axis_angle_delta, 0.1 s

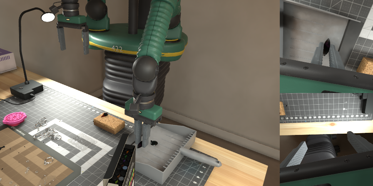R 359 -128 241, 0 0 -100, 0 -100 0, 110. L 584 289 46, -1 0 -100, -18 -98 1, 17. Base. Camera 1171 511 550, -83 -33 -46, -39 92 4

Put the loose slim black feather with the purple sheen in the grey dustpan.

right position: 0.0 0.0 0.0
left position: 0.4 0.8 -2.0; rotation: 0.53 -0.85 0.07 0.5; gripper: 1.4
base: 0.0 0.0 0.0
